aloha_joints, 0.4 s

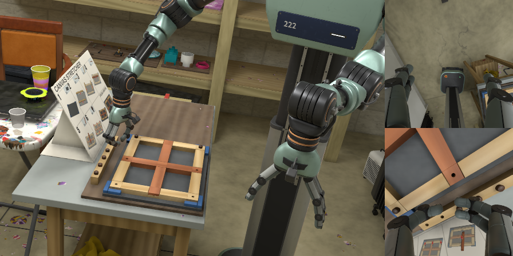R joints -33 53 81 58 -52 0, 224 -554 80, 0 1 -100, 99 -16 0, 19, tips 0 -19 130, 12 17 131, -12 17 131. L joints 51 -15 52 -10 -103 100, 640 93 340, 0 0 -100, 0 -100 0, 126, tips 0 75 145, 12 -74 147, -12 -74 147. Torso joints 932. Base. Camera 1463 177 891, -84 -32 -45, -41 90 13
[0.890, -0.267, 0.902, -0.172, -1.806, 1.741, 1.00, 0.000, 0.075, 0.145, 0.012, -0.074, 0.147, -0.012, -0.074, 0.147, -0.573, 0.918, 1.418, 1.014, -0.909, 0.002, 0.15, 0.000, -0.019, 0.130, 0.012, 0.017, 0.131, -0.012, 0.017, 0.131, 0.932, 0.000, 0.000, 0.000]

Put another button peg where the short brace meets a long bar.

[0.887, -0.267, 0.908, -0.173, -1.809, 1.740, 1.00, 0.000, 0.075, 0.145, 0.012, -0.074, 0.147, -0.012, -0.074, 0.147, -0.419, 0.865, 1.220, 1.028, -0.944, -0.149, 0.15, 0.000, -0.019, 0.130, 0.012, 0.017, 0.131, -0.012, 0.018, 0.131, 0.932, 0.000, 0.000, 0.000]
